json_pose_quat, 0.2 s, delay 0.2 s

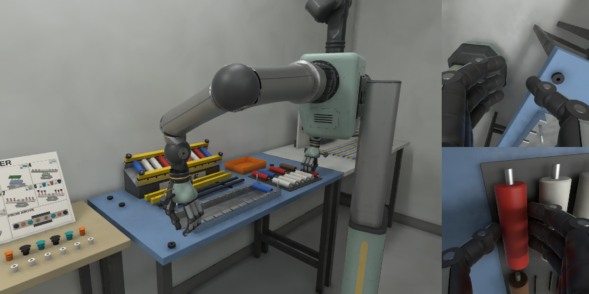R 224 -563 32, 7 20 -98, 34 92 21, 28, tips 0 -24 145, 23 21 147, 0 22 146, -23 22 146. L 366 471 130, -6 -1 -100, 100 0 -6, 24, tips 0 22 145, 23 -20 147, 0 -20 147, -23 -20 147. Base. Camera -136 1150 579, 47 -85 -23, -87 -49 0
{"right": {"position": [0.224, -0.563, 0.032], "rotation": [0.017, 0.177, 0.978, 0.105], "gripper": 0.028, "thumb": [0.000, -0.024, 0.145], "index": [0.023, 0.021, 0.147], "middle": [0.000, 0.022, 0.146], "ring": [-0.023, 0.022, 0.146]}, "left": {"position": [0.366, 0.471, 0.130], "rotation": [0.020, -0.706, -0.707, 0.024], "gripper": 0.024, "thumb": [0.000, 0.022, 0.145], "index": [0.023, -0.020, 0.147], "middle": [0.000, -0.020, 0.147], "ring": [-0.023, -0.020, 0.147]}, "base": [0.000, 0.000, 0.000]}

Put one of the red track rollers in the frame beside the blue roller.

{"right": {"position": [0.224, -0.562, 0.044], "rotation": [0.018, 0.176, 0.979, 0.106], "gripper": 0.012, "thumb": [0.000, -0.010, 0.140], "index": [0.023, 0.013, 0.145], "middle": [0.000, 0.015, 0.144], "ring": [-0.023, 0.015, 0.144]}, "left": {"gripper": 0.025}}
